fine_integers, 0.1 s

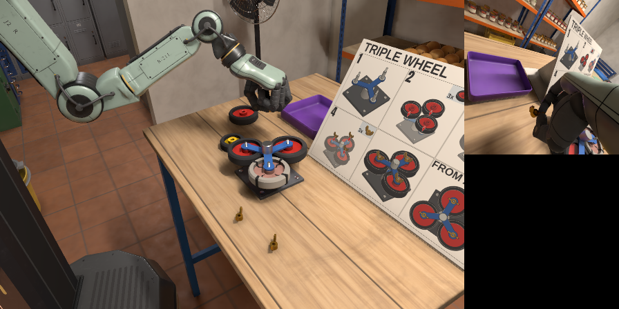R 667 -25 932, 6 -4 -100, 86 -50 7, 0, tips 22 45 128, 26 63 131, 8 53 77, -14 50 69. Camera 476 -818 1377, 8 82 -57, 98 -16 -9
66708,-2511,93231,26682,15286,493,0,2237,4469,12831,2571,6263,13072,826,5257,7718,-1384,5001,6944

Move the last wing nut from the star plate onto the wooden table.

66689,-1286,88809,26390,15913,590,0,2334,5014,12601,2640,5765,12821,824,5302,7665,-1383,5061,6742
